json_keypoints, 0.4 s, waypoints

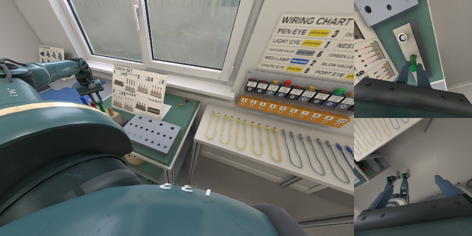R 380 -336 499, 0 0 -100, 0 -100 0, 110. L 254 751 172, -1 0 -100, -95 32 1, 20. Base. Head 38 44. Camera 94 50 583, 57 44 -70, 61 -79 0
{"right": {"points": [380.4, -336.4, 619.3, 380.6, -271.4, 499.3, 380.4, -401.4, 499.3]}, "left": {"points": [254.9, 751.5, 291.5, 235.1, 757.8, 171.7, 272.9, 744.9, 171.4]}, "base": [0.0, 0.0, 0.000], "head": [0.659, 0.769]}

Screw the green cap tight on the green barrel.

{"left": {"points": [254.7, 751.3, 291.5, 247.5, 768.1, 171.6, 258.9, 735.0, 171.4]}, "base": [0.0, -0.1, 0.000], "head": [0.657, 0.768]}
